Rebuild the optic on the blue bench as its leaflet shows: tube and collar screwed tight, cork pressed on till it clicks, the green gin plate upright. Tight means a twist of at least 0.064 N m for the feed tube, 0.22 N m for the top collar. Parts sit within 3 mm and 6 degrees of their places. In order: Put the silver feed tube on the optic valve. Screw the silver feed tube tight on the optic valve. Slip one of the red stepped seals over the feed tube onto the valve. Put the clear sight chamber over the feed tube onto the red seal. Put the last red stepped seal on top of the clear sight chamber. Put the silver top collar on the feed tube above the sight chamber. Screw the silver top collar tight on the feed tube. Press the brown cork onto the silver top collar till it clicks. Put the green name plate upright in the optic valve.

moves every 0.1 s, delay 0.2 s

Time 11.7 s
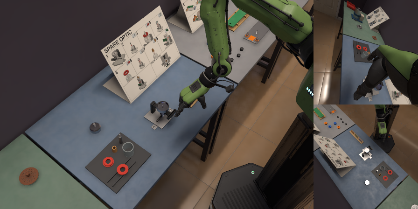C552 R532734422500600500406500465072t515488623i515605624m506544579r490540569e545619459

R495499506499500501500t500511502i500483502
R488498514499500503500t500511501i500484501
R482498524498501505500t500512500i500489500
R480498530496501507500t500510500i500490500
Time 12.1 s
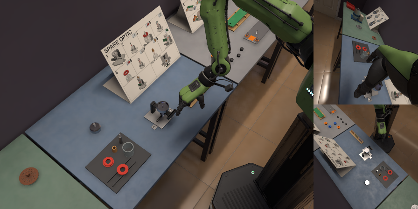C552 R531734423499600499407499465058t515495625i515592626m506544574r490540566e545620462

R480497531496501508500t500511500i500488500
R482498530496502510500t500512500i500489500
R482499527496503511500t500510500i500488500
R482499525495505512500t500510500i500494500
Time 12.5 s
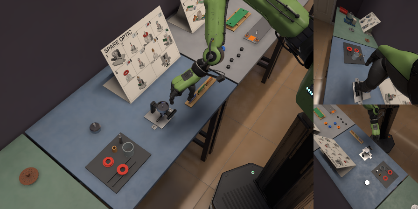C552 R522733435489599494407487466037t515509625i515578626m506544574r490540566e557631491

R481500523496506513500t500509500i500494500
R479502522497507513500t500506500i500498500
R476503521498509513500t500505499i501490498m500500499r500500499
R472505518498512512500t500502500i500499500m501500500r501500500
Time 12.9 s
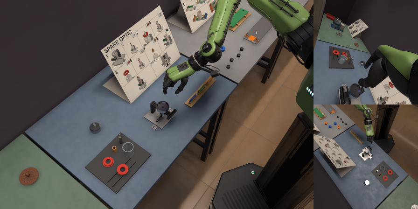C552 R513732445471595489408469474021t515521625i515569626m506544574r490540566e579656513

R468509516499514511500t500505499i500496499m501500500
R464513513500515508500t501512497i501491497m500500498r500500498
R459518506501516504500t500501500i500502500m499500500r499500500
R454522499501516499500i499506501
